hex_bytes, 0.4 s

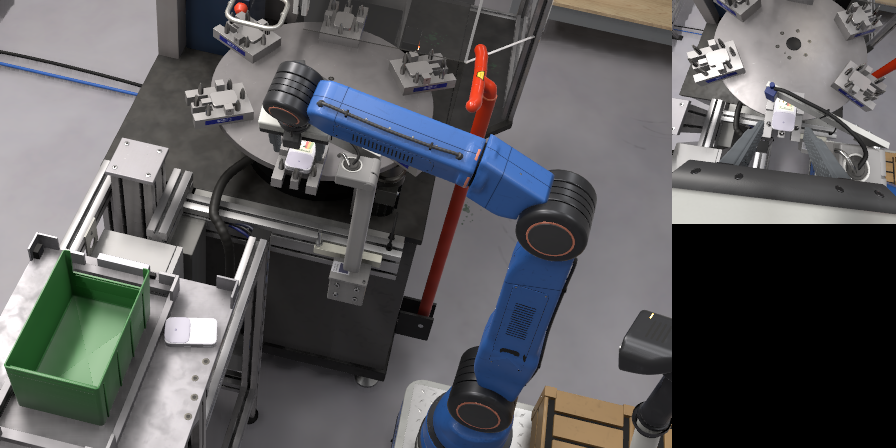R 68 1377 1338, 9 91 41, 98 -1 -19, 73. Camera 1487, 8 76 64, 99 -10 0

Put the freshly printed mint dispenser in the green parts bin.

84180597180A80F8086E0
